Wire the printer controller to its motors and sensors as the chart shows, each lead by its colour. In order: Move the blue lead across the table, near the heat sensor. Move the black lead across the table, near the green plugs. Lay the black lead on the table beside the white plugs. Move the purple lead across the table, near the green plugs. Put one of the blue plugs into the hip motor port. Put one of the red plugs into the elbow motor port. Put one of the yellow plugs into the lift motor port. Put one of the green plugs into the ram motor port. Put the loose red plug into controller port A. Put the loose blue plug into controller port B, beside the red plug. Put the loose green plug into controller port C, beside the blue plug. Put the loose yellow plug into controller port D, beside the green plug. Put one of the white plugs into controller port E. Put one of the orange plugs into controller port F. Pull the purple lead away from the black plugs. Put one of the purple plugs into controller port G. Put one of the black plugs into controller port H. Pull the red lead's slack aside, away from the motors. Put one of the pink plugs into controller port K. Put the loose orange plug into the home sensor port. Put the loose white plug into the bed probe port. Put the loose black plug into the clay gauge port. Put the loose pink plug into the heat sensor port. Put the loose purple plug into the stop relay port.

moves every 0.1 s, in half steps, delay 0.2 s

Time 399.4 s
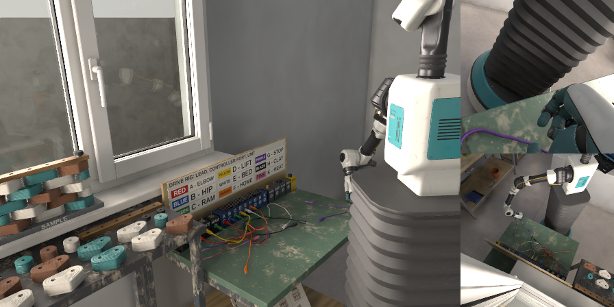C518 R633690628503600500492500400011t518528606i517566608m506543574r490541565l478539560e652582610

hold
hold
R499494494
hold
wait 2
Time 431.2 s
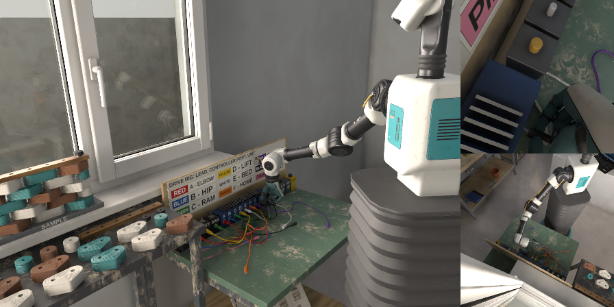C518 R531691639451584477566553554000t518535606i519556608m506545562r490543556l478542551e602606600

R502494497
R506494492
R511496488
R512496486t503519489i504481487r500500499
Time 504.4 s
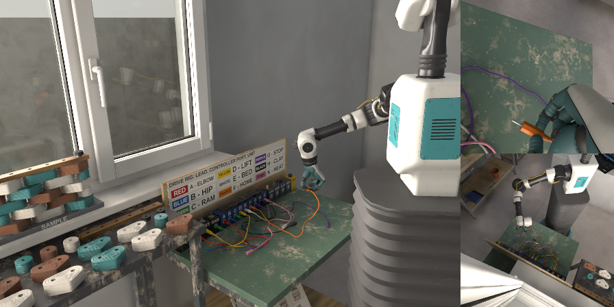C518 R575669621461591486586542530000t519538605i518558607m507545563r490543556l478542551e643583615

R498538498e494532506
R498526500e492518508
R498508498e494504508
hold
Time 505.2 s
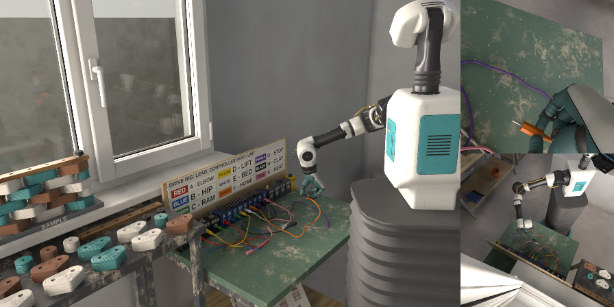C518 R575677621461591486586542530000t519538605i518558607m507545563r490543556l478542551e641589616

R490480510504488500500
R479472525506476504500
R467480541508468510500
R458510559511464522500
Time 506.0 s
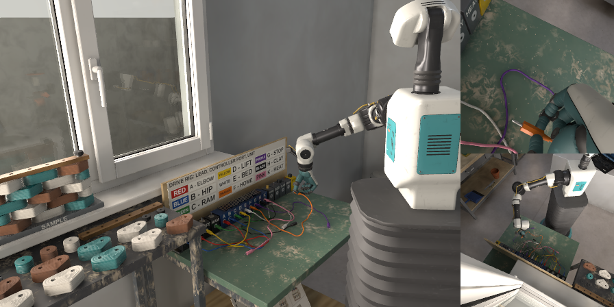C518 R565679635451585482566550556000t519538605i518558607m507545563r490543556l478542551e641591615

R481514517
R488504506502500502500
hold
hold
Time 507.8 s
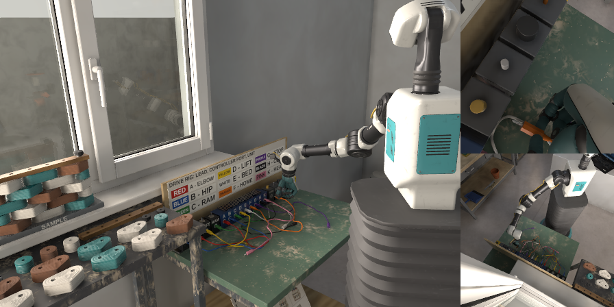C518 R549690650451583474559553561000t519538605i518558607m507545563r490543556l478542551e622612606

R488496508
hold
hold
hold
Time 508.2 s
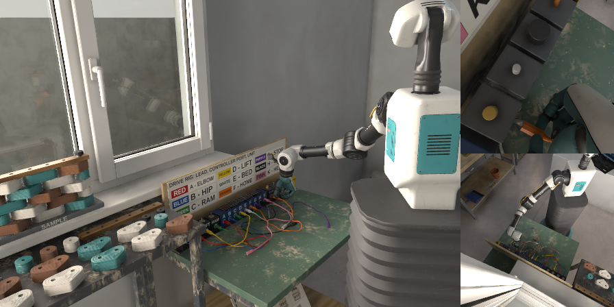C518 R546690652451583475559553561000t519538605i518558607m507545563r490543556l478542551e619612605

hold
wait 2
R502496500
hold
hold
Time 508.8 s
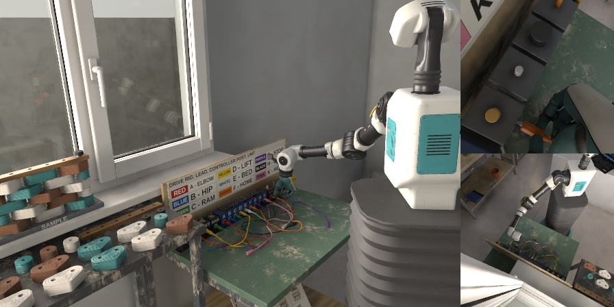C518 R546690652451583475559553561000t519538605i518558607m507545563r490543556l478542551e619612605

hold
R496494504498504496500
R488494508496508494500
R484492509496514492500
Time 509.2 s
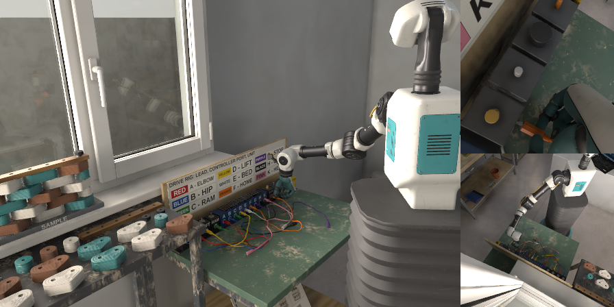C518 R547690652451583475559553561000t518538605i518558607m507545563r490543556l478542551e618612605

R482492511496516492500
R482492511496516492500
R480492513496514494500
R482492511498508496500
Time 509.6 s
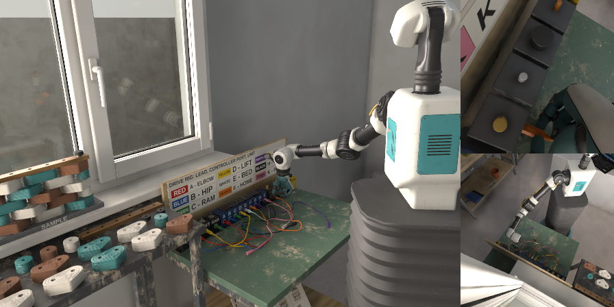C518 R545690654453585476567552553000t516538605i518559608m507545563r490543556l478542551e609611604

hold
R494492502504494504500
R498494500506486508500
R502496498506482510500
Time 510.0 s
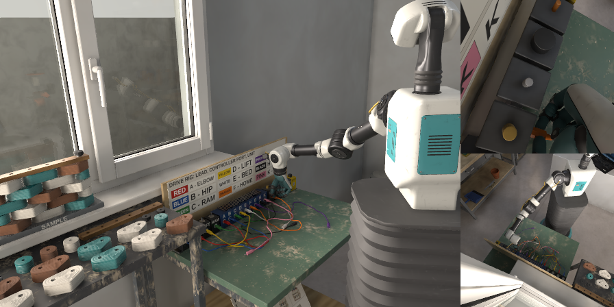C518 R544690655455586477571551548000t514538605i518559608m507545563r490543556l478542551e606610604

R504496496506484510500
R504496496504488506500t506521485
hold
hold
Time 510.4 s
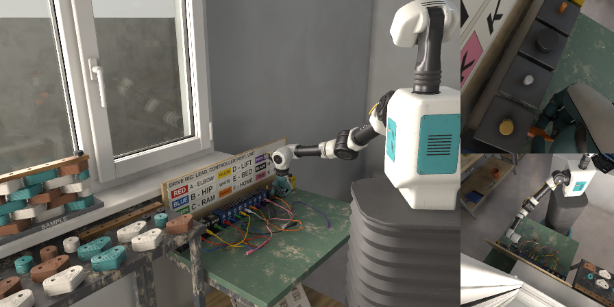C518 R544690655452584476563552558000t517538605i518558608m507545563r490543556l478542551e613612605

hold
Rt502512493i502488493
Rt499500500i500499500
Rt500498500i500502500
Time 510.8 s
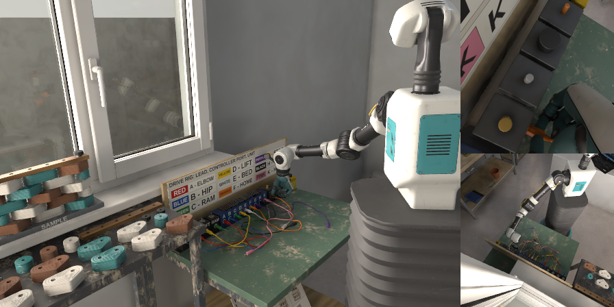C518 R544690655452584475562552559000t518537606i518558608m507545563r490543556l478542551e613612605

Rt500496501i500504500
Rt500493500i499506499m500499503r500499502l500499501
Rt500492500i499506499m500499507r500496504l501497503
Rt500495500i499503500m500498507r500499505l500499504
Rm500500506r500499503l500499503
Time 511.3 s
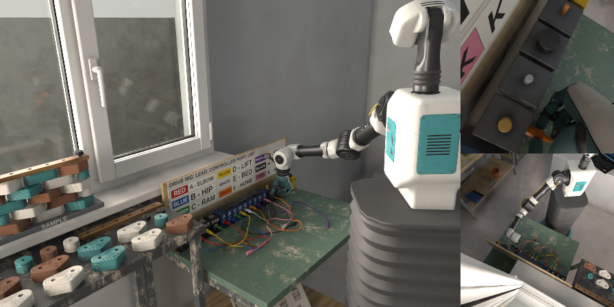C518 R544690655452584475562552559008t517531606i518564608m507544565r490542557l478541551e613612605

Rm500500505r500501505l501499506
R502494496
R506490498500502502500
R514482502500504502500r500500502
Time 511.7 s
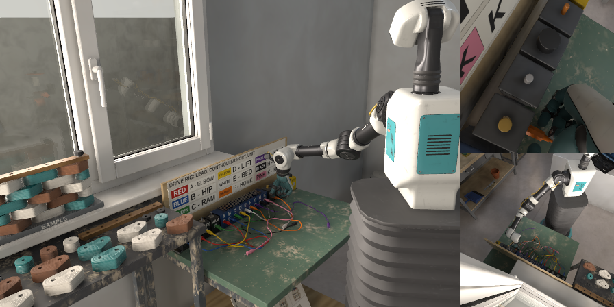C518 R544690655452584475562552559012t517528606i517566608m507544573r490541563l479539557e613612605

R520474501496512502500
R526468495492524504500r500499501
R527472485488540506500r500499501
R525480479484552507500
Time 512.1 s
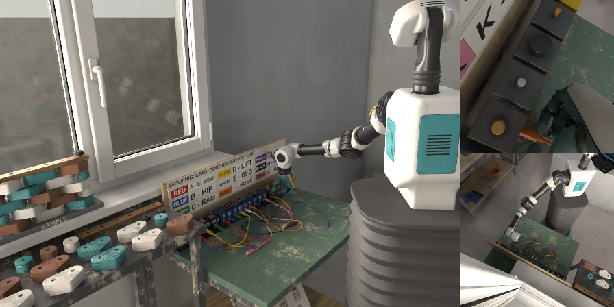C518 R547687655450583477564554554012t517528606i517566608m507544574r490541565l479539559e619610607

R519486473480560507500
R513492472480562507500
R511494468480562507500
R511496466480562505500
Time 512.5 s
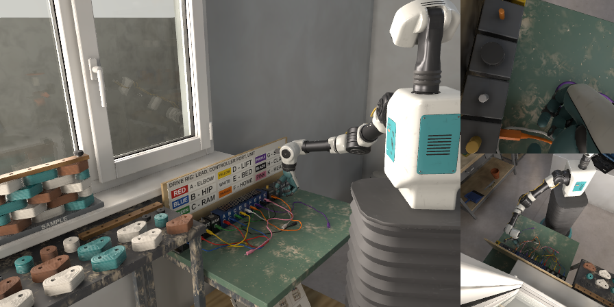C518 R551684651440579488576561522012t517528606i517566608m507544574r490540566l479539559e625608609

R509496464480562503500
R507498460478562503500
R505498460478562503500
R505498460478562501500
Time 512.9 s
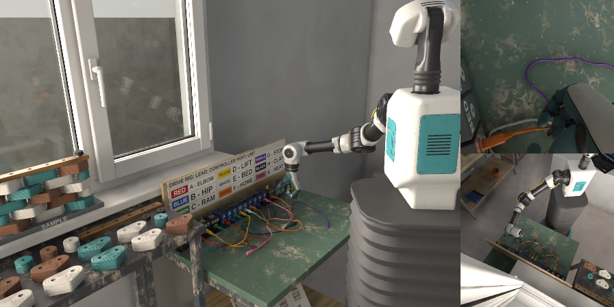C518 R553684646436576505574564481012t517528606i517566608m507544574r490540566l479539559e629608609

R503498460478562501500
R503498460476562499500
R503498462476562499500
R503500462476562497500
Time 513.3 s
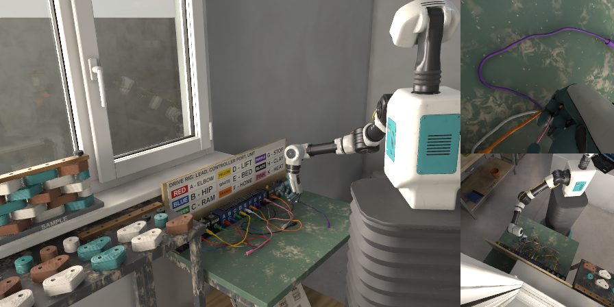C518 R553684638441578521557559443012t517528606i517566608m507544574r490540566l479539559e632609608

R501500462476560497500
R499498462474560495500
R501498464474560495500
R501498466474560493500
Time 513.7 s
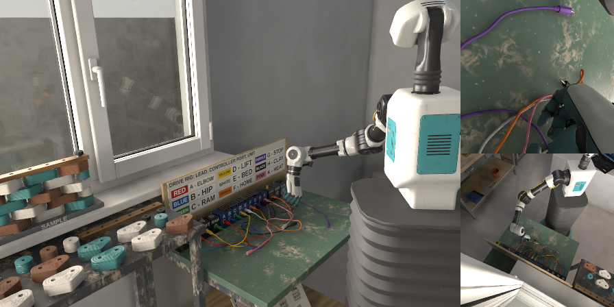C518 R554685632453583530527546415012t517528606i517566608m507544574r490540566l479539559e634610607

R501500466474558493500
R499500466472558493500
R499500466472558491500
R501500468472558489500
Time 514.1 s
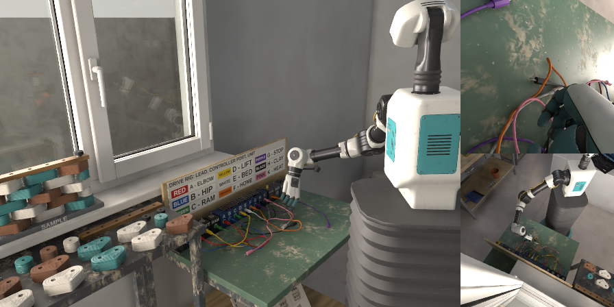C518 R555685625470591529492528404012t517528606i517566608m507544574r490540566l479539559e636611606

R501500470472558489500
R501500472470558487500
R501502472470556487500
R501504474472554487500
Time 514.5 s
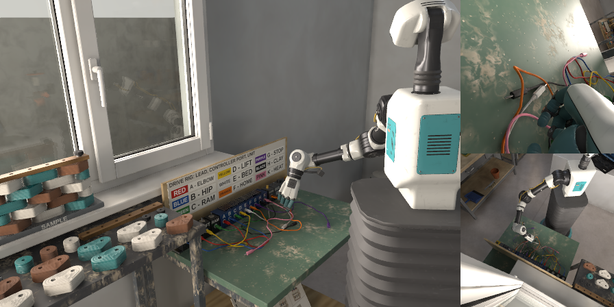C518 R555686619487597519455512411012t517528606i517566608m507544574r490540566l479539559e637612605

R501508476476548489500
R499508482480538491500
R500512486484528493500
R500514490490518494500
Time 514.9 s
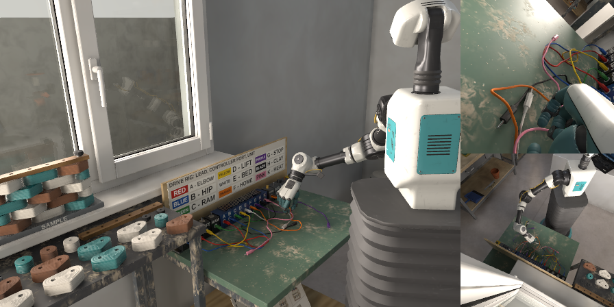C518 R556688613500600503428502431012t517528606i517566608m507544574r490540566l479539559e639614603

R500512494
R500506496
R500498498500500500500
hold
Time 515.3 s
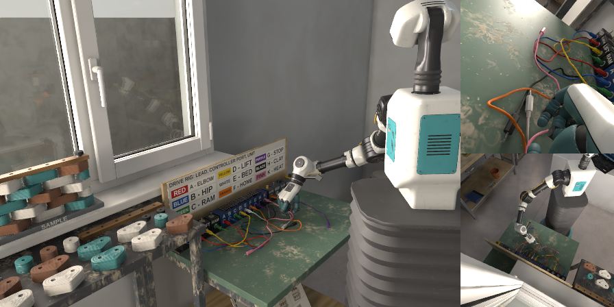C518 R556691612503600496421500439012t517528606i517566608m507544574r490540566l479539559e638616602

hold
R500500494t500505500i500495500
R502504488500502500500
R503506482i500495500
R503504482t500502500i500497500
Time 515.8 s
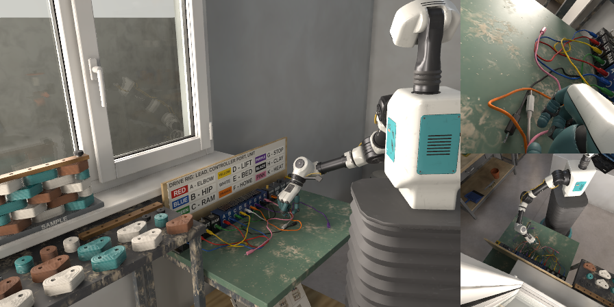C518 R556691611503600496420500440007t517531606i518562608m507544574r490540566l479539559e639616601

R504506488
R502512494t500502500
R500518498t500499499i500498499
R498520498t501503498i501494497m500500498r500500498l500501499
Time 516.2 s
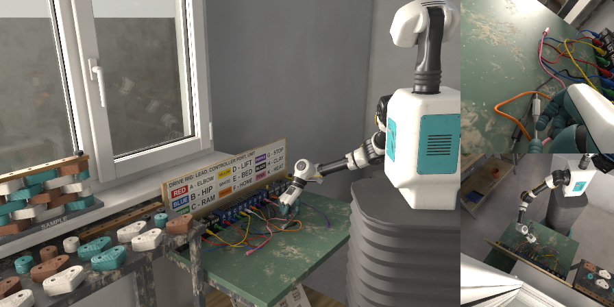C518 R557693609503600496420500440003t517534606i518560608m507544574r490540566l479539559e640618600

R500520498t500500499i500498499m499500500r500500499l500501500
R502518494t501504499i501497499m499500499r500500498l500500499
R506510488t500500502i500503502m500500502r500500501l500500501
R511504480t500500501m500500501
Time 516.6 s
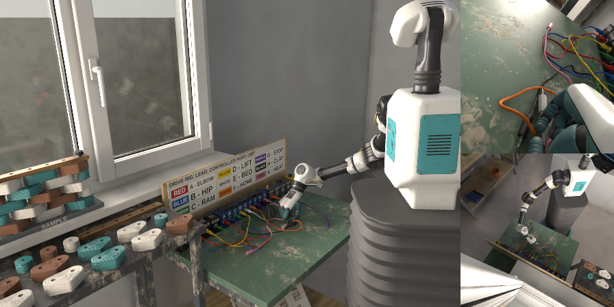C518 R557698608503600496420500440000t518535605i519556606m506543573r490540565l479539559e638620598

R513500470i499503501
R515496461
R518496455
R521496457
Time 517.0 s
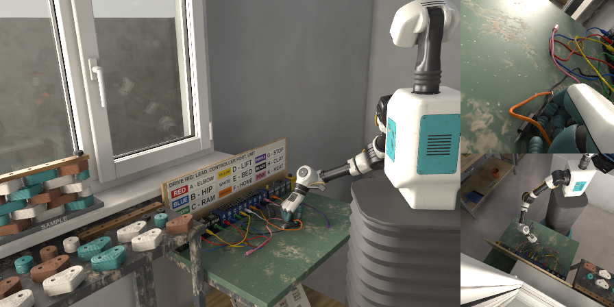C518 R559699603503600496420500440001t518535606i518559608m506543574r490540566l479539560e642620597

R513490472
R504484492
R494472506
R488466514
